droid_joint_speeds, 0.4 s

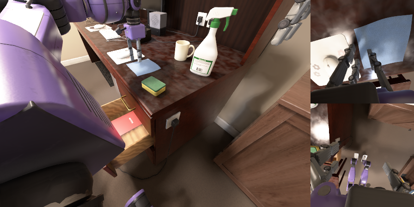R joints 158 47 -78 82 -63 105 -107, 587 59 1012, 0 0 -100, 0 -100 0, 128. L joints -41 104 76 67 105 -89 -18, 504 664 800, -1 -1 -100, -4 -100 1, 32. Torso joints 179. Camera 221 66 1096, 39 57 -73, 83 -56 0

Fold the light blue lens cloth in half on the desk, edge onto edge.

[0.00, 0.00, 0.00, 0.00, 0.00, 0.00, 0.00, 0.00, -0.01, 0.00, -0.05, 0.01, 0.02, 0.06, 0.00, 0.75, 0.000]
